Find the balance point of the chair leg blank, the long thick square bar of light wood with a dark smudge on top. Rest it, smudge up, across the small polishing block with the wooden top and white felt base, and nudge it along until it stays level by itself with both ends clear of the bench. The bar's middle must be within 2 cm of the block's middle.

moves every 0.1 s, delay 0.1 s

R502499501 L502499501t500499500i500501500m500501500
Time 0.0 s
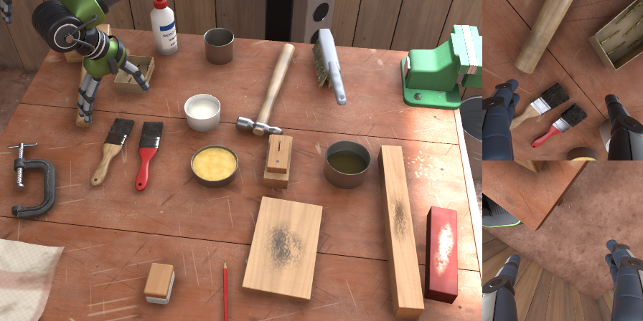C550 R362704553500600500420500439126t500425646i512574647m488574647e413618592 L429704465500600500580500561126t500575645i512426647m488426647e480618504

R501499501 L503497493499501500500t500491500i500509500m500509500
L506494480498503501500t500488500i500512500m500512500
R500498502 L511491464497505502500t500489500i500511500m500511500
L517488451496508502500t500489500i500511500m500511500
R500498503499501501500 L524486443496509501500t500489500i500511500m500511500
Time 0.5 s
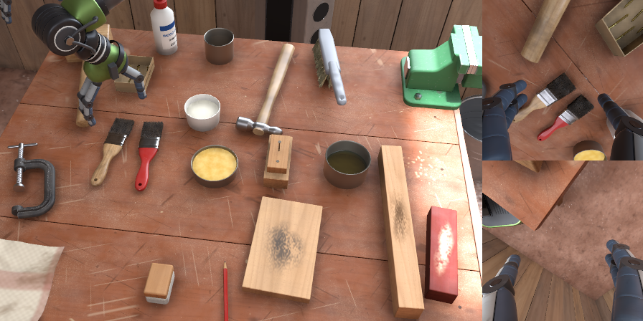C550 R362704553500600500420500439126t500425646i512574647m488574647e412618591 L431703457499600498582502558107t500562646i512439647m488439647e480616501

R499499503 L529484440495510501500t500489500i500511500m500511500
R498499504 L534484441495511501500t500489500i500511500m500511500
R497499505500501501500 L537484443495511501500t500489500i500511500m500511500
R497499506500501501500 L540484445495511500500t500495500i500504500m500504500
R496499506499502501500 L543484447495510499500t500491499i500507499m500507499
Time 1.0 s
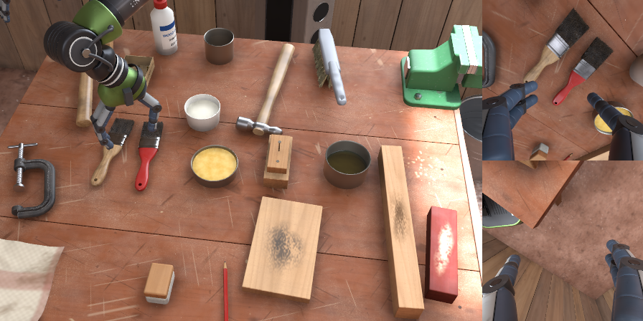C550 R360705554499600500420499440126t500425646i512574647m488574647e413618592 L443697432496600492589507544073t500545646i512456647m488456647e484612491

R496499506499502501500 L547484450495510499500t500497500i500504500m500504500
R495499506499502501500 L551484454495510499500t500497500i500503500m500503500
R495500506499502501500 L554484458495510499500t500485498i500512499m500512499
R495499507 L557484461495509499500t500498500i500501500m500501500
R495499507499501502500 L559484465496508498500t500503500
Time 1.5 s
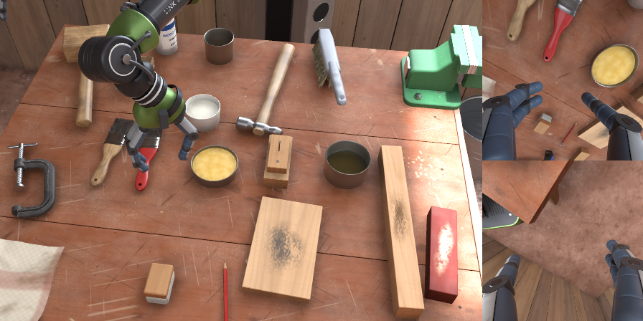C550 R358705556498600498418497443126t500425646i512574647m488574647e412619594 L464691410495599487595508530053t500534645i512465646m488465646e494613485

R494499507499502502500 L561483469496507498500
R494500507 L564483475496507498500
R494500508499502501500 L565482479495506498500t500501500
R494500508499502501500 L566481484495506499500
R494499508499502502500 L567479488495505499500
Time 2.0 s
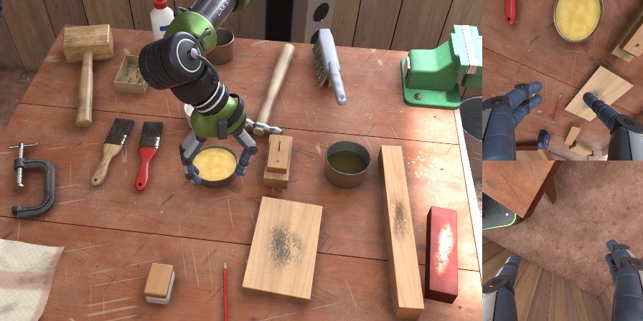C550 R355705558496600497417495445126t500425646i512574647m488574647e411619595 L490684398496598482598508519062t500540645i512461647m488461647e507620485

R494499508499502502500 L568478492495505499500
R495499508 L568477495495505499500
R495500508499502501500 L567476498495505498500
R495500507499502501500 L566475501494505498500
R494500507499502501500 L566475502494505498500
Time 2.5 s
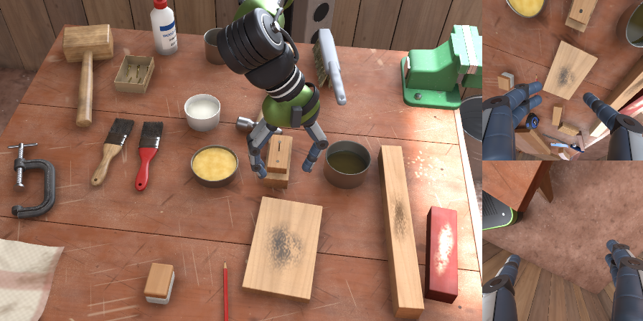C550 R352705561494600496415493447126t500425646i512574647m488574647e410619597 L519675394495597475599508511062t500540645i512461647m488461647e521628490

R495499506 L566474503494505498500
R495499506499501501500 L566472503494506498500
R496499506499501501500 L566472502493506498500
R496500506499502501500 L565472500493506497500
R497500506 L563473498493506497500
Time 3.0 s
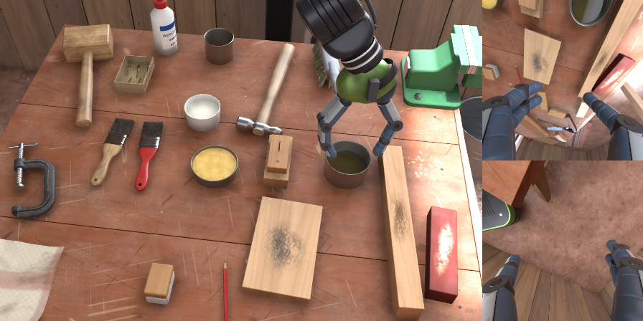C550 R350705563492600495415491449126t500425646i512574647m488574647e409619598 L547664394495594467600506501062t500540645i512461647m488461647e532632496

R498499505500501501500 L558474497493506496500
R498499504500501501500 L551477496494505497500
R499499503 L541481496495504497500
R499499503 L532485496496503498500
L521490498497502498500
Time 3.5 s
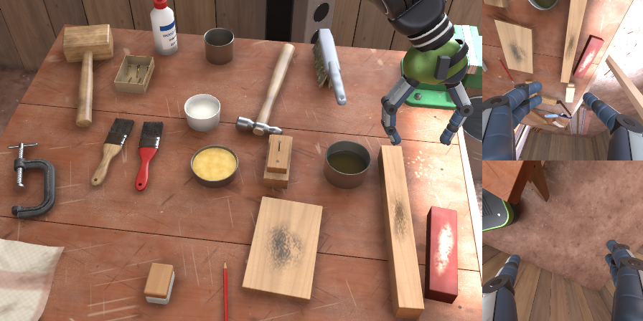C550 R349705564491599495414490450126t500425646i512574647m488574647e409619599 L569654392496591460600502493062t500540645i512461647m488461647e540632497

hold
hold
hold
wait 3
R501499503 L501498503
hold
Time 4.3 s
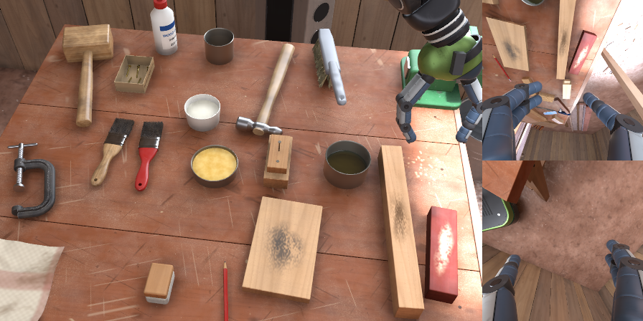C550 R349705564491599495414490450126t500425646i512574647m488574647e409620599 L573652392496591458600500492062t500540645i512461647m488461647e542632496

R501499503
L500498502
hold
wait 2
R501502501e499502499 L500502502e499503499
R501508501e499508499 L500508502e499509499
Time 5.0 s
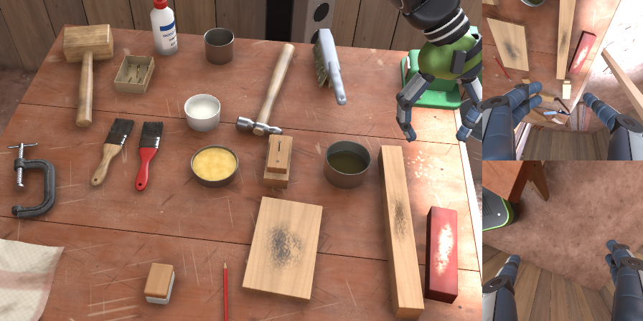C550 R349705565491599495414490450126t500425646i512574647m488574647e410620600 L573652392496591458600500492062t500540645i512461647m488461647e542632496

R501516501e499516499 L500515502e500516499
R500523502e499521499 L500522502e500522499
R500529501e497523498 L500528501e499526500
R500532501e496523498 L500532501e499528501
R500532501e496523498 L500532501e499528501
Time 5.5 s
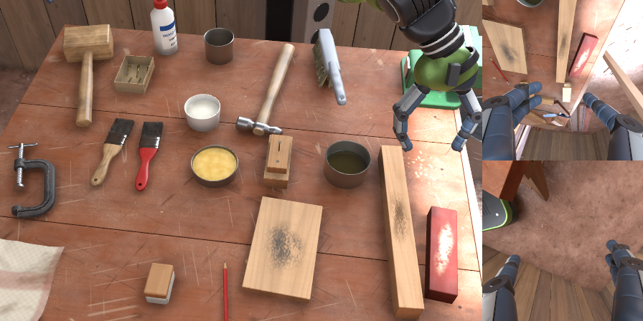C550 R349712565491599495414490450126t500425646i512574647m488574647e409627600 L573659392496591458600500492062t500540645i512461647m488461647e542639497

R501529502e498525499 L501529502e499528500
R501527502e499526499 L501526502e500527500
R501526502e499526499 L501525502e500527499
R500526502e499525499 L500526502e499527499
R500527501e499525499 L500526502e499527499
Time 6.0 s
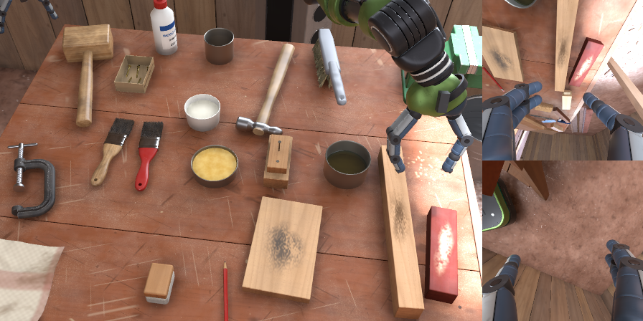C550 R349725565491599495414490450126t500425646i512574647m488574647e409638599 L573672392496591458600500492062t500540645i512461647m488461647e542651497

R500526501e499526499 L500526501e499527499
R501527501e499526499 L500526501e500527499
R501526501e499526499 L500525501e500526499
R501526502e499526499 L500525502e500526499
R500526502e499525499 L500525502e500526499
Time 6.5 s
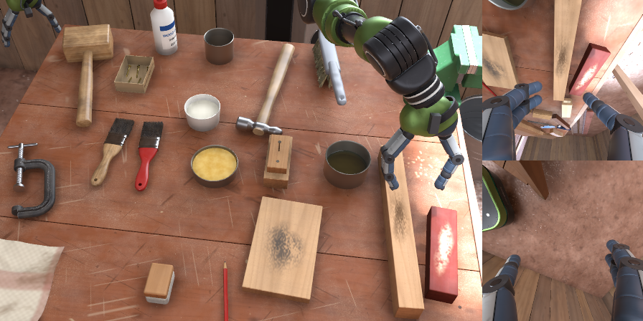C550 R349737565491599495414490450126t500425646i512574647m488574647e409650599 L573684392496591458600500492062t500540645i512461647m488461647e542663497

R500526502e499526499 L500525502e500526499
R500525501e500527500 L500524501e500526499
R500520501e502529501 L500520501e500526497
R501514501e502523501 L501514501e500519498
R501507501 L501507502
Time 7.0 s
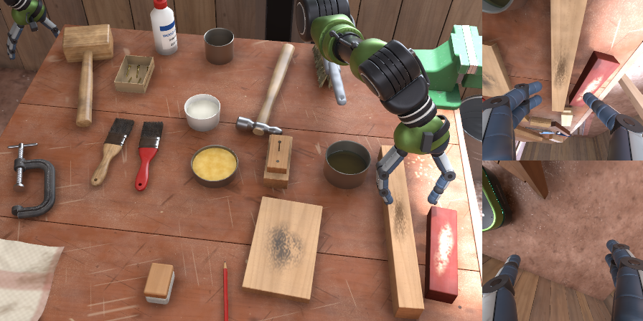C550 R349748565491599495414490450126t500425646i512574647m488574647e409662600 L573695392496591458600500492062t500540645i512461647m488461647e542674497

L501502502
hold
hold
hold
L498510501
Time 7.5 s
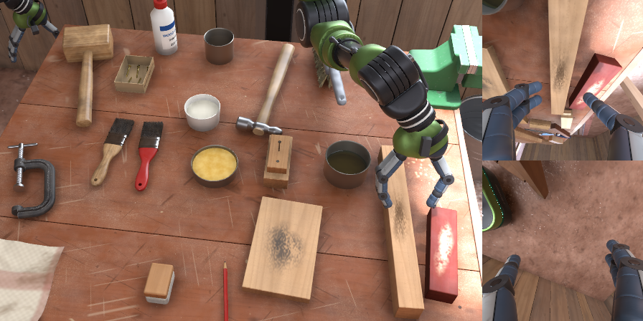C550 R349750565491599495414490450126t500425646i512574647m488574647e410665600 L573697392496591458600500492062t500540645i512461647m488461647e542677496

L497521500
L496533500
L497535500
L498531501
L499524502t500496500i500504500m500504500
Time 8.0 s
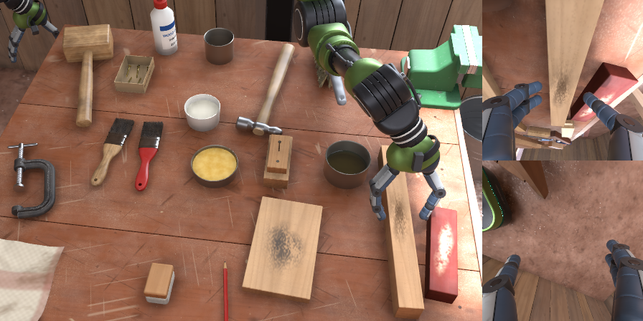C550 R349750565491599495414490450126t500425646i512574647m488574647e410665600 L572708392496591458600500492062t500540645i512461647m488461647e541678498

L500515502t500488500i500512500m500512500
L501508502t500488500i500512500m500512500
L501503501t500488500i500512500m500512500
Lt500496499i500503499m500503499
Lt500487496i500510497m500510497
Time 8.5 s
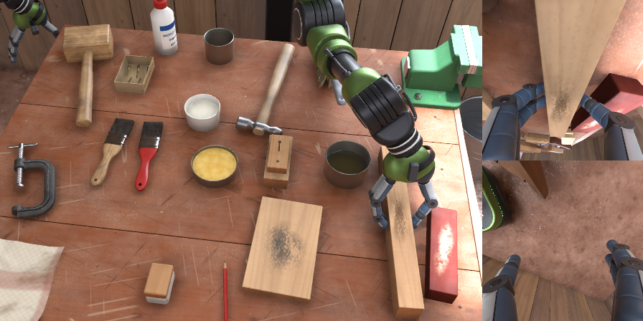C550 R349750565491599495414490450126t500425646i512574647m488574647e410665600 L572713392496591458600500492039t500528646i512472647m488472647e541679500

Lt500476490i500519494m500519494
Lt500470487i500524492m500524492
Li500524492m500524492
L500495502i500525492m500525492
L500489502
L500479501
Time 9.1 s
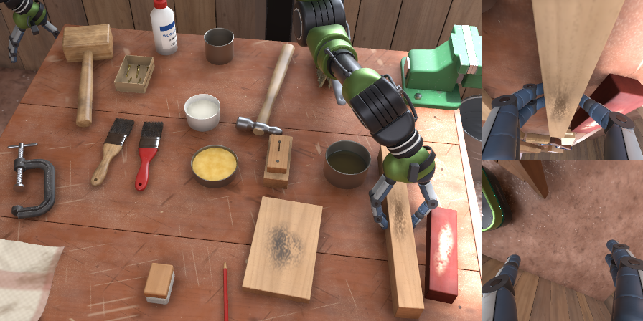C550 R349750565491599495414490450126t500425646i512574647m488574647e410665600 L572713392496591458600500492036t500526644i512473646m488473646e541679500

L500468501
L500462502
L500460502
L500465502
L500471501
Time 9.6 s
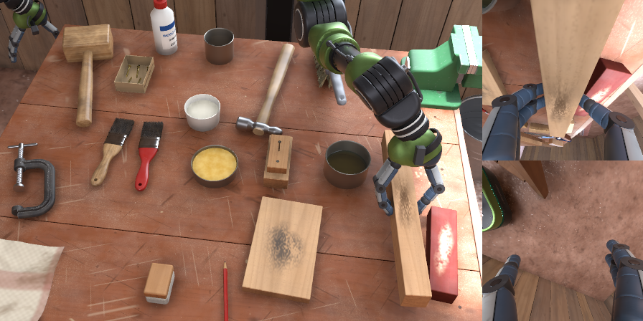C550 R349750565491599495414490450126t500425646i512574647m488574647e410665600 L572701392497591458600500492036t500526644i512473646m488473646e541678498

L500480501
L500488501
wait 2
L500497502
hold
L499497502500501500500
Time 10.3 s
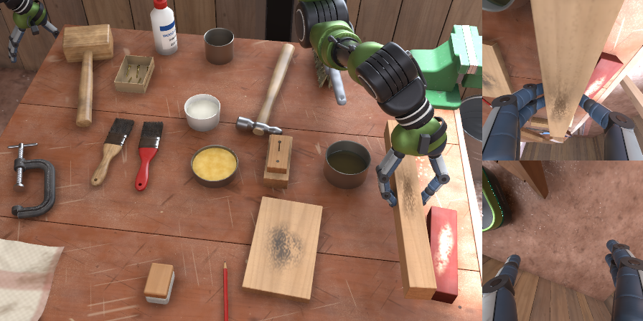C550 R349750565491599495414490450126t500425646i512574647m488574647e410665600 L572695392496591458600500492036t500526644i512473646m488473646e542676496

L491496499500504500500
L480494496500507500500
L466491492500511500500
L455490489500515500500
L446490487500518500500
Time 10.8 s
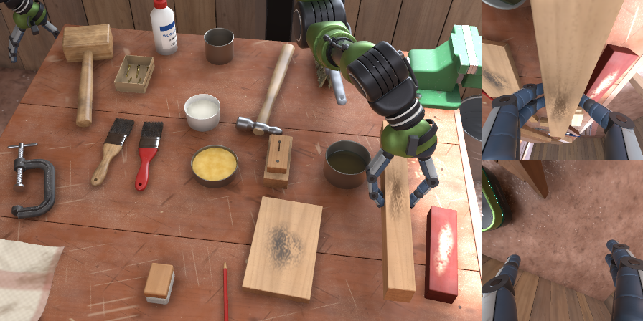C550 R349750565491599495414490450126t500425646i512574647m488574647e410665600 L565693390493591459599500483036t500526644i512473646m488473646e540676495

L440490485500519501500
L438491485500520501500
L437492484499520501500
L437493484499521501500
L437494484499521501500
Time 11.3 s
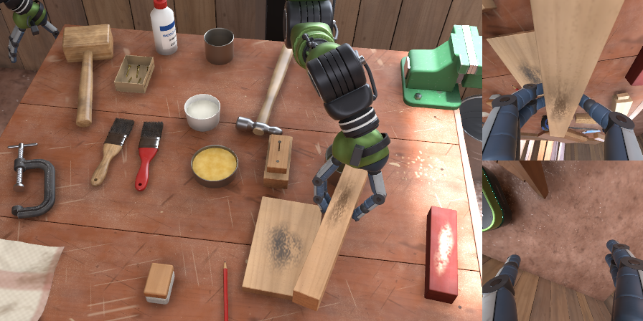C550 R349750565491599495414490450126t500425646i512574647m488574647e410665600 L539691382481591463590501456036t500526644i512473646m488473646e534674491

L437495485500521501500
L438495485500520500500
L438496484500520500500
L437497484499520501500
L437498484499520501500
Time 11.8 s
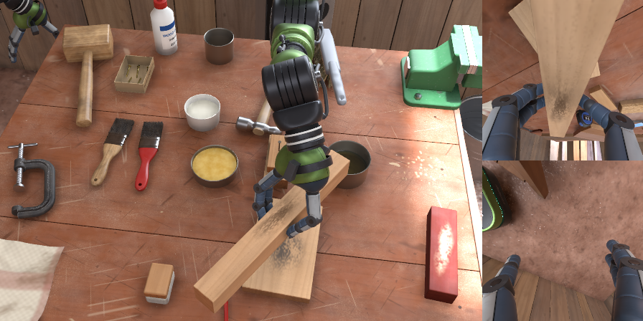C550 R349750565491599495414490450126t500425646i512574647m488574647e410665600 L512690375471591471573501431036t500526644i512473646m488473646e526669485

L437499484499520501500
L438500484500520501500
L438502484500520501500
L438505485500519501500
L440508485499516501500
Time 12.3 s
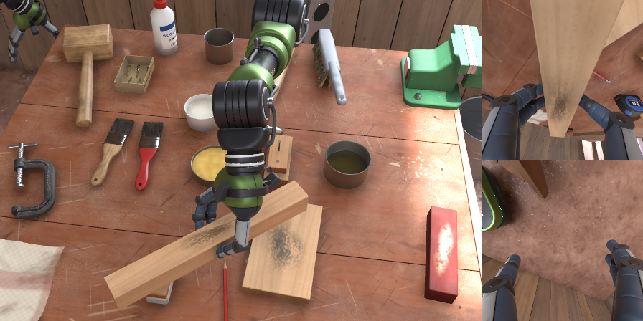C550 R349750565491599495414490450126t500425646i512574647m488574647e410665600 L484691367463591481549502413036t500526644i512473646m488473646e517660477

L446513487499511501500
L455516490499506501500
L469520494
R501499502 L482520497499501500500
L493518500
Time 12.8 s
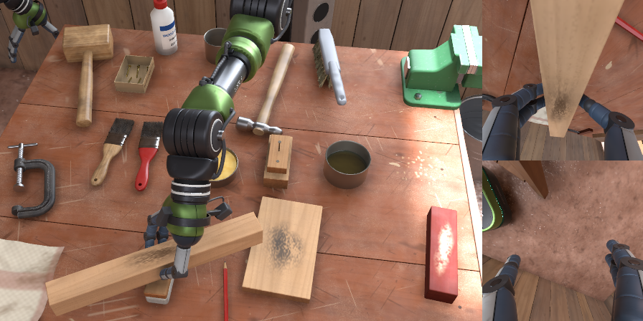C550 R349750565491599495414490450126t500425646i512574647m488574647e410665600 L464699362460590486537502407036t500526644i512473646m488473646e508648469

L498513501
L501507502
hold
hold
hold
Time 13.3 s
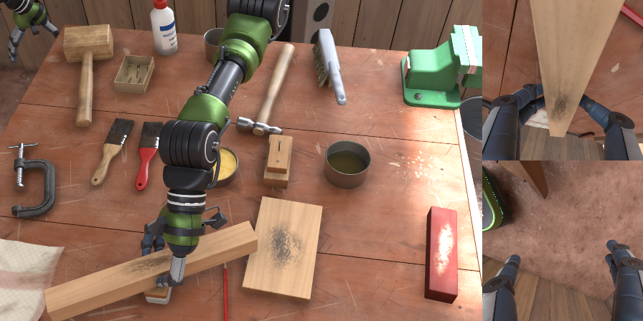C550 R349750565491599495414490450126t500425646i512574647m488574647e410665600 L463704361460590485537501407036t500526644i512473646m488473646e507645468

L501500502t500479493i500520494m500520494
Lt500493498i500507498m500507498
L501499502t500501500i500499500m500499500
L501497502t500502500i500498500m500498500
L501489502t500503500i500497500m500497500
L501478502t500503500i500496500m500496500
L503463503t500513500i500488500m500488500
L505451504t500520501i500481500m500481500
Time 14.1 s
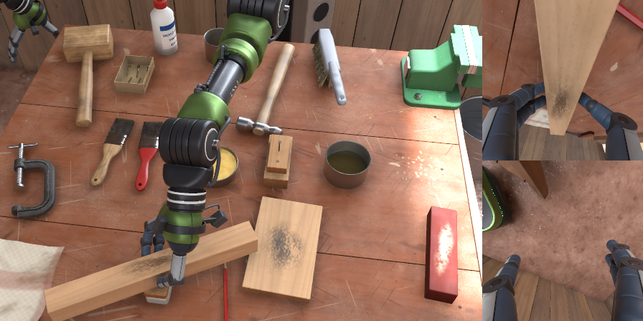C550 R349750565491599495414490450126t500425646i512574647m488574647e410665600 L463701361460590485537501407044t500530644i512469646m488469646e507646468

L508442505t500526501i500476500m500476500
L510439505t500523501i500477500m500477500
L511444505t500515500
L511452505
L509462504
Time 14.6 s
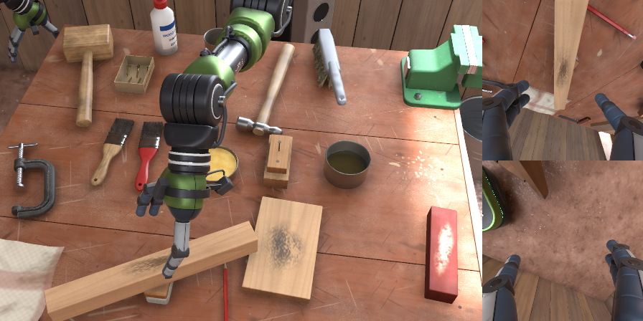C550 R349750565491599495414490450126t500425646i512574647m488574647e410665600 L466679362460590485537501407105t500561646i512440647m488440647e508647468

L508472504
L505483503t500501500
hold
hold
L500498502
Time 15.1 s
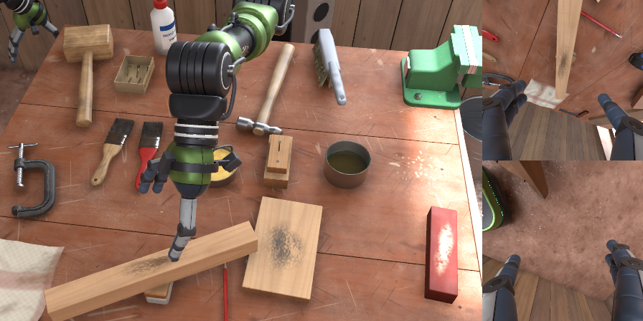C550 R349750565491599495414490450126t500425646i512574647m488574647e410665600 L469668363460590485537501407110t500564646i512438647m488438647e509645467

hold
hold
hold
hold
hold
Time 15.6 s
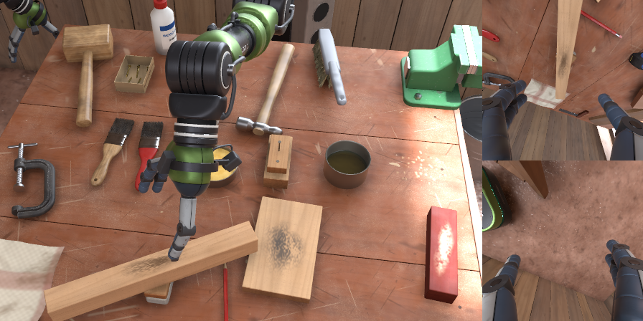C550 R349750565491599495414490450126t500425646i512574647m488574647e410665600 L469668363460590485537501407110t500564646i512438647m488438647e509645467

hold
hold
hold
hold
hold
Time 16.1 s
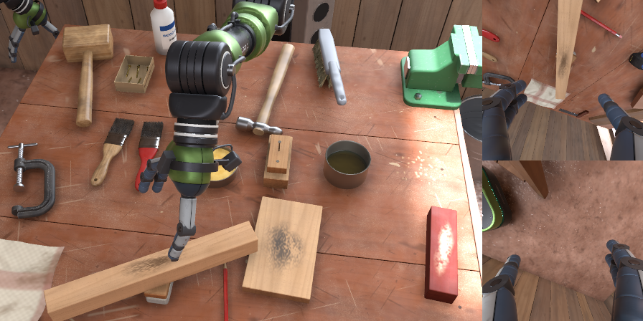C550 R349750565491599495414490450126t500425646i512574647m488574647e410665600 L469668363460590485537501407110t500564646i512438647m488438647e509645467

done
